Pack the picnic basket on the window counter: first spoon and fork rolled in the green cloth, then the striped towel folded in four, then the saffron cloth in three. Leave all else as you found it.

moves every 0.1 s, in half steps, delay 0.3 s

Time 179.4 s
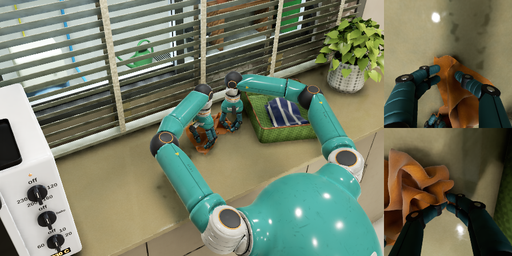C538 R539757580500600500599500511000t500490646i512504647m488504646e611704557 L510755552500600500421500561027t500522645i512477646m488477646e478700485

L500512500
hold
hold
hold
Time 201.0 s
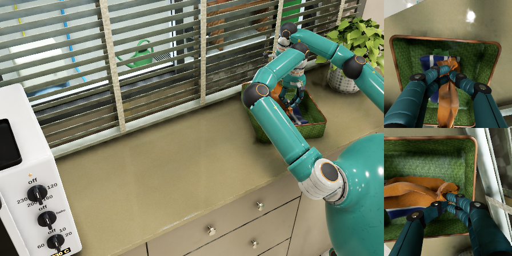C538 R592724628489599506485492599000t500492646i512504647m488503646e659691589 L599725578500600500401500485000t500511646i512495647m488495647e553678520

R503410490508500514500 L499410488
R501418489505504514500 L493416488501504502500e525464486
R499426486503508513500 L485426487504510502500e514468479
R498440481499516511500 L468440482508516501500
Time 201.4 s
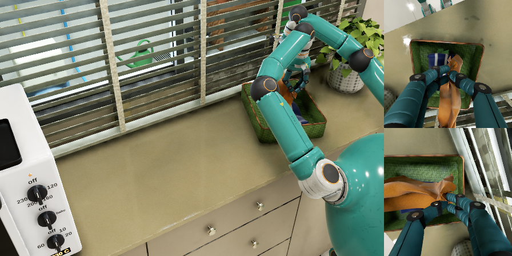C538 R592704626479597512487485598000t500492646i512504647m488503646e662681586 L600704576500600500401500485000t500511646i512495647m488495647e558670518

R496452478495522509500 L453454478512524503500
R492460476493526508500 L443460478515528503500
R493464475493528508500 L440464478515530503500
R494466476492528509500 L444466477514530502500
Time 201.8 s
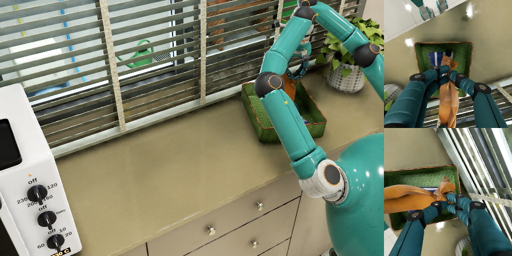C538 R592688623472595515497484599000t500492646i512504647m488503646e663674582 L595689573500600505400500494000t500511646i512495647m488495647e560664514

R495468481492526509500 L450470481514526502500e465500459
R496476485494520505500 L461478485510520503500
R500486490497512502500 L474484490507512502500
R499492496 L488492497504506502500
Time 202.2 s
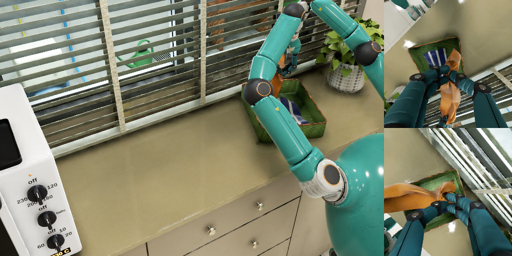C538 R591680617469594515519490598000t500492646i512504647m488503646e662670578 L582681568501599516401498517000t500511646i512495647m488495647e551664505

R500498500 L497498500
R500502500500500500500
hold
hold
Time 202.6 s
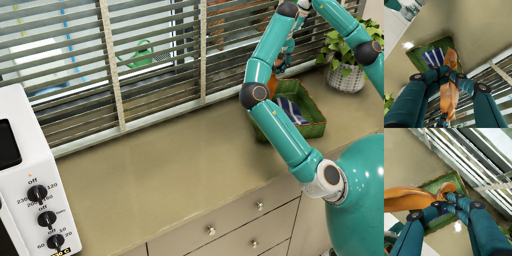C538 R590677615468593516526493596000t500492646i512504647m488503646e660668575 L577678567501598521403495525000t500511646i512495647m488495647e547664500

hold
hold
hold
hold
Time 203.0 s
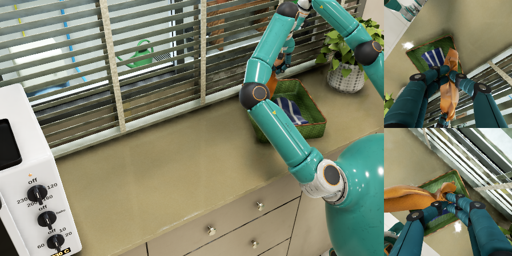C538 R590678616468593516526493596000t500492646i512504647m488503646e661668575 L577678567501598521403495525000t500511646i512495647m488495647e547664500

B500503500
B500506500
B500510500
B500514500
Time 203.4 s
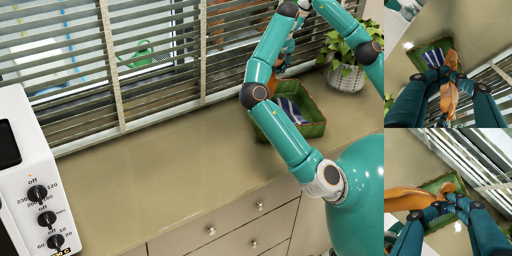C538 R590678616468593516526493596000t500492646i512504647m488503646e661668576 L577678567501598521403495525000t500511646i512495647m488495647e547664500

B500518500
B500521500
B500524500
B500527501
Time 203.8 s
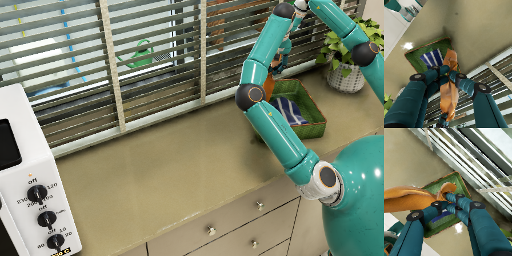C538 R586678613468593516526493596000t500492646i512504647m488503646e657668573 L573678564501598521403495525000t500511646i512495647m488495647e544664498

B500529501
B499532500
B499534500
B500535500
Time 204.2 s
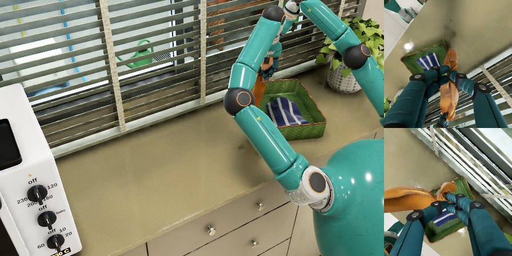C538 R576678607468593516526493596000t500492646i512504647m488503646e648668568 L563678559501598521403495525000t500511646i512495647m488495647e535664493

B500536500
B500537500
B500538501
B500538501
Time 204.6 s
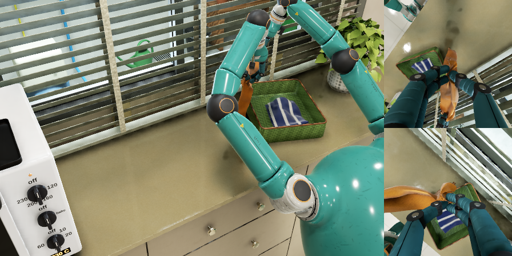C538 R563677599468593516526493596000t500492646i512504647m488503646e635668561 L550678551501598521403495525000t500511646i512495647m488495647e522664485

B500538500
B500536500
B499535500
B499533501
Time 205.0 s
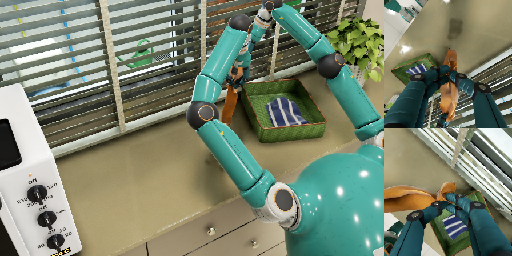C538 R548678591468593516526493596000t500492646i512504647m488503646e621668552 L535678542501598521403495525000t500511646i512495647m488495647e508664477

B500532501
B500529500
B500526500
B500523500
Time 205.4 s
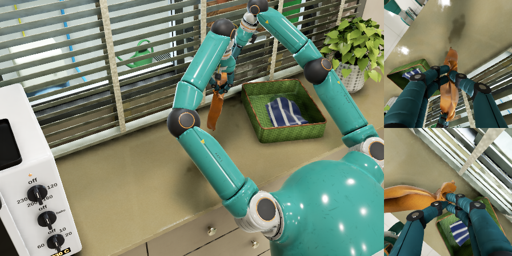C538 R535678583468593516526493596000t500492646i512504647m488503646e607668544 L522678534501598521403495524000t500511646i512495647m488495647e494664469

B500520500
B500517500
B500514500
B500510500
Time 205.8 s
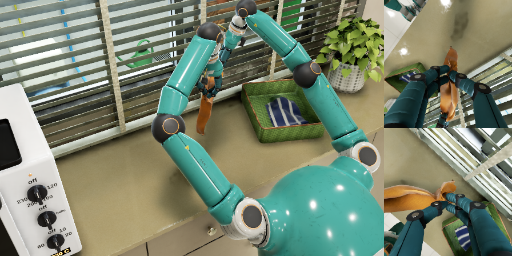C538 R525678577468593516526493596000t500492646i512504647m488503646e597668538 L513678528501598521403495524000t500511646i512495647m488495647e484664462

B500505500
hold
hold
hold
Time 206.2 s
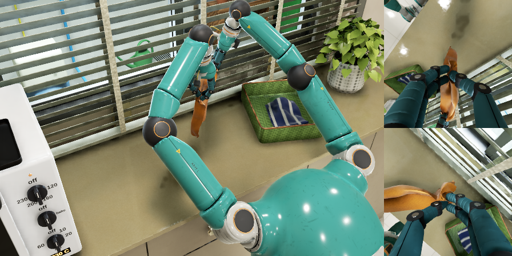C538 R520678574468593516526493596000t500492646i512504647m488503646e592668535 L508678525501598521403496524000t500511646i512495647m488495647e478664459

hold
hold
hold
hold
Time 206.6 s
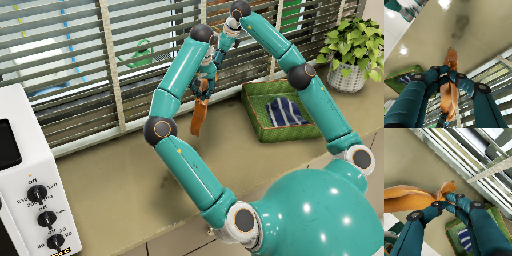C538 R521678575468593516526493596000t500492646i512504647m488503646e591668535 L508678526501598521403495524000t500511646i512495647m488495647e478664459

hold
hold
hold
hold
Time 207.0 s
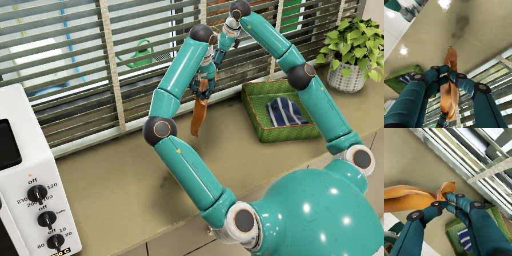C538 R521678574468593516526493596000t500492646i512504647m488503646e591668535 L508678526501598521403495524000t500511646i512495647m488495647e478664459

hold
hold
hold
hold
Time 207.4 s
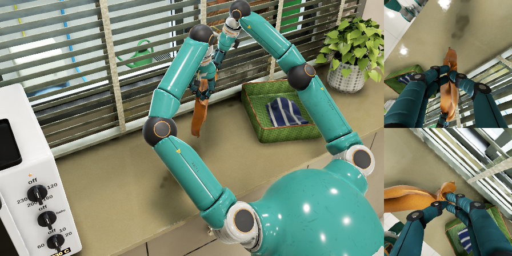C538 R521678574468593516526493596000t500492646i512504647m488503646e591668535 L508678526501598521403495524000t500511646i512495647m488495647e478664459

hold
hold
hold
hold
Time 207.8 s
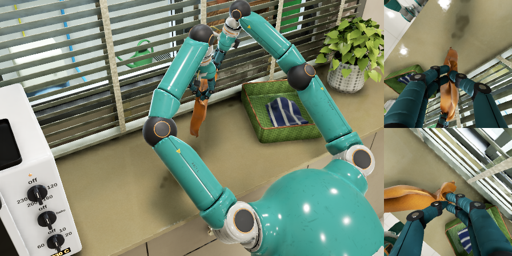C538 R521678574468593516526493596000t500492646i512504647m488503646e591668535 L508678526501598521403495524000t500511646i512495647m488495647e478664459

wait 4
L498500501
R502504503498506501500 L493504508501506502500
R503508508496512501500 L485508517500512503500
R507514515493520501500 L473514531499520506500
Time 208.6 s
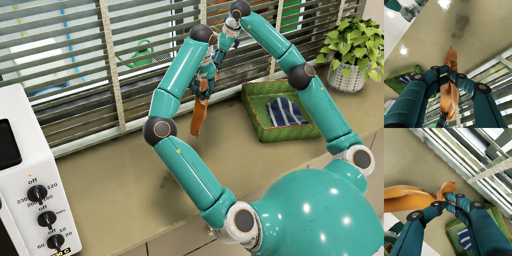C538 R521678574468593516526493596000t500492646i512504647m488503646e591668535 L508678526501598521403495524000t500511646i512495647m488495647e478664459

R508518517491528502500 L463520544501528507500
R509520521490532500500 L458522550501532507500
R510522523490534500500 L456524551500534510500
R510526520488536501500 L456526551500536510500
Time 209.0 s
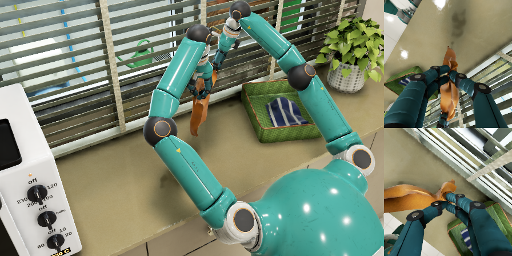C538 R521679576469594516534496594000t500492646i512504647m488503646e592669536 L505680529500598520406493533000t500511646i512495647m488495647e478666461

R510528520487536500500 L459528552499536508500e515514526
R507536515488534497500 L460538553499534508500
R504546512488532494500 L461544551499534508500
R503552510487532490500 L465552550496534508500
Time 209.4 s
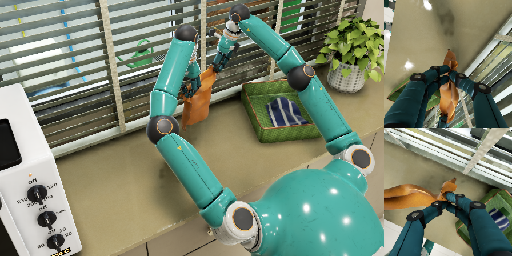C538 R524684581472595516557503582000t500492646i512504647m488503646e593671538 L495685541500598520418488556000t500510646i512495647m488495647e480670468

R504556505486530488500 L470558549495532506500
R506560498487526487500 L477560536492526506500
R510560490486520485500 L491560517488520504500
R516560475488512484500 L505560494484512502500
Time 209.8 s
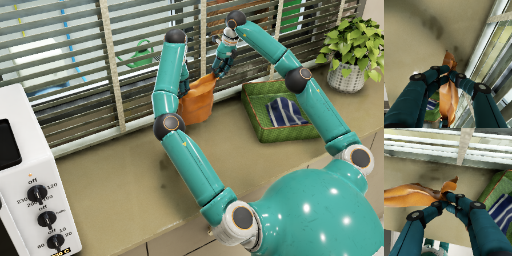C538 R525694584480597512577508564000t500492646i512504647m488502646e590675539 L487695552500598518436486576000t500510645i512495647m488495647e484675476

R520560464489504483500 L515560473483504501500
R523558457492502486500 L523558462484500499500e457520477
R525556453493500491500e553508530 L527556454489500499500
R528554451 L529554450
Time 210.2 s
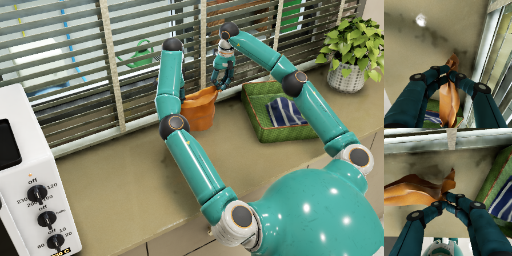C538 R527707581492600505586504551000t500492646i512504647m488502646e591681544 L484709556499600508449492586000t500510645i512495647m488495647e486681482

R529552450499500498500 L531552448
R530552447 L531552448
R530554447 L531554448e462516464
R529552450 L531552448
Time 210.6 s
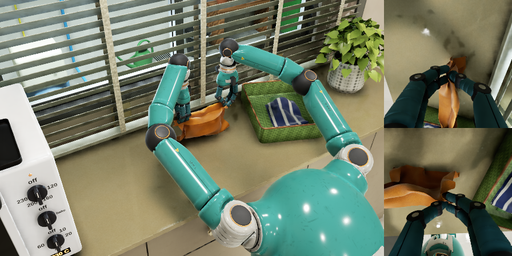C538 R533720571500600501586500550000t500492646i512504647m488502646e603684551 L490722546499600501450499586000t500510645i512495647m488496647e475686476

R529550450 L530550447
R531548446 L531548446
R532546443 L531546446
R532544443e529504505 L533546444e482512476
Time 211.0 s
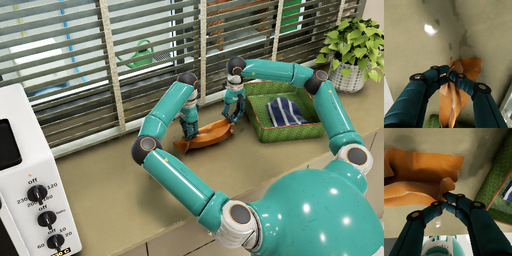C538 R540732559500600501587500550000t500492646i512504647m488502646e614687556 L497733534499600501450499586000t500510645i512495647m488496647e466690467

R532544443e526506505 L533544444e484506477
R531542446e522518508 L533542444e486508478
R530540447 L531542448e489508483
R526536455 L527538454e489512486
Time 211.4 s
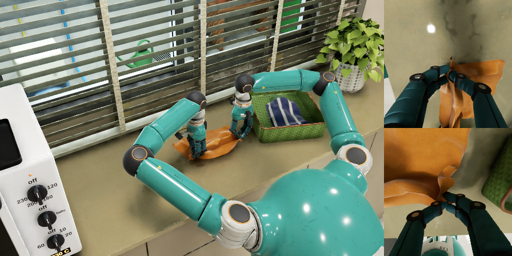C538 R547743547500600501587500550000t500492646i512504647m488502646e621690558 L504744522500600501450499586000t500510645i512495647m488496647e460694461

R522532460 L522530460e493510491
R519526465 L520524467
R518522471 L518524471
R513516480 L511518479
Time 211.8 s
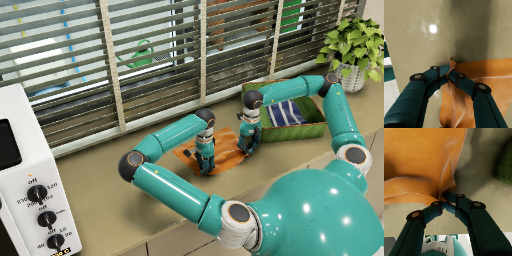C538 R554752536500600501587500550000t500492646i512504647m488502646e625693559 L511753510500600501450499586000t500510645i512495647m488496647e457696457

R507510487 L507510487
L504504495
R500502497
hold
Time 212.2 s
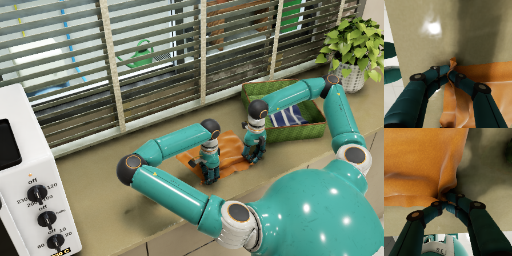C538 R558757529500600501587500550000t500492646i512504647m488502646e626694559 L514758504500600501450500586000t500510645i512495647m488496647e456697456

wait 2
L500502500
R500502500
L500504500
Rm500494497 Lt500490495i500508496
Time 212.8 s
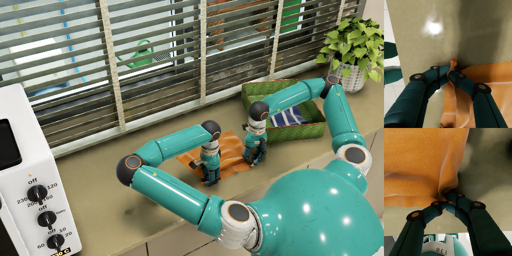C538 R558757528500600500587500550000t500492646i512504647m488502646e626694559 L515758503500600500450500586000t500510645i512495647m488496647e456698456

R504500499t500504497i500499498m500501499 L502500496t500497497i500500498m500501497
R509500495t500490500i500513500m500515501 L504500492t500511500i500486500m500486500
R511500494t500480500i500522500m500524501 L505500491t500521500i500476500m500477499
R509498493t500479500i500524500m500525500 L504498492t500522501i500476500m500474500
R508498494t500486500i500516500m500516500 L504498492i500484500m500482500
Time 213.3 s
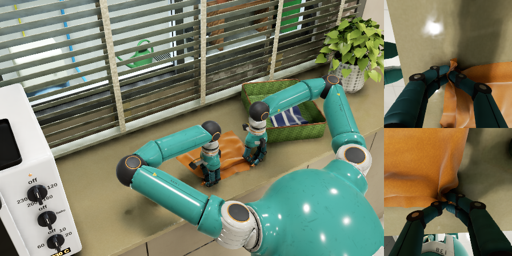C538 R559757528500600500587500550000t500492645i512505646m488503646e627694559 L515758503500600500450500587000t500510645i512494646m488495647e456698456

R509500495i500507500 L505500494t500506500m500491500
R509500495m500502500 L505500494
R511500494 L504500492
R511502494 L504502492
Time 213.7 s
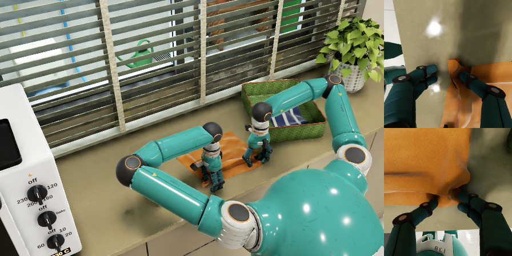C538 R561757527500600500587500550038t500472645i512527646m488527646e628694559 L516758501500600500450500586043t500531645i512471646m488471646e456697455

R509502495 L504502492
R509502495 L505504494
R509504493 L505504494
R509504493 L504504492
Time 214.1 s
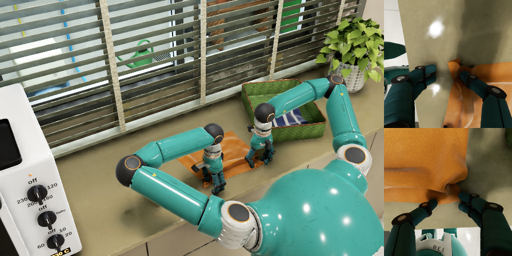C538 R563757526500600500587500550040t500471645i512528647m488528646e630694559 L517758499500600500450500586045t500532645i512470646m488469646e456697455

R509502495 L505504491
Li500498501
R502502499
Li500497501m500498501
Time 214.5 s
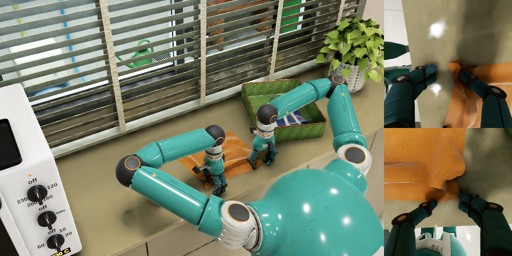C538 R565758524500600500586500550040t500471645i512528646m488528646e631694559 L518759498500600501450500586044t500532645i512471646m488470646e456697455

Lt500500501i500496501
R500500500
R502494499500506500500i500501500 L499498498i500496501m500498501
R502486499500512500500 L499490498i500496501
R500474497499520498500 L500480500t500499500i500499500
R502468496498530497500t500504500i500496500m500496500 L502474499497500500500t500495500i500505500m500505500
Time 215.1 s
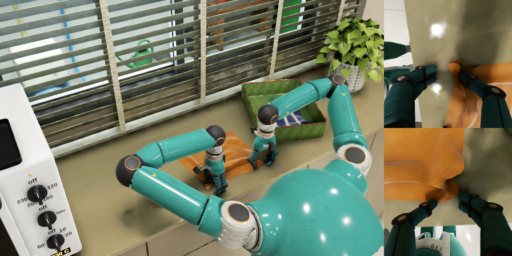C538 R566758524500600500587500550040t500471645i512528647m488528646e632694559 L518759497500600500450500586045t500532646i512470647m488469647e456697455

R502472496498540497500t500505500i500495500 L500476497496500498500t500494499m500506499
R500480497497548492500m500495500 L499482496494500495500t500494499i500506499m500506499
R499488498497554490500i500498500m500498500e488482494 L496490495491500495500t500495500i500506500m500506500
R500496500496558488500t500506498i500496499m500495499e491484495 L496496495489500496500t500498500i500502500m500501500
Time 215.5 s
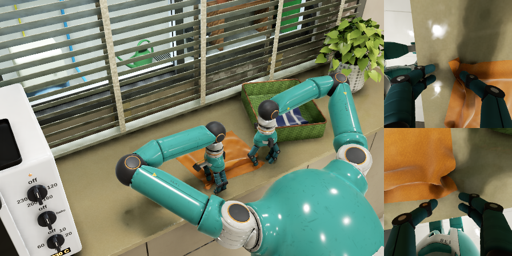C538 R566752523501600499595499532037t500472645i512527647m488527646e632691558 L518754497500600499450501586043t500530646i512469647m488470647e456696454

R500498503496560488500t500501500i500499500m500499500 L498496494491500495500t500495499i500504499m500504499
R500498500496560488500t500499500 L498496494491500495500t500498499i500502499m500502499
R500498500496560488500 L498496494491500495500t500494499i500505499m500505499
R500498500496560488500 L498498494491500495500t500499500i500501500m500500501
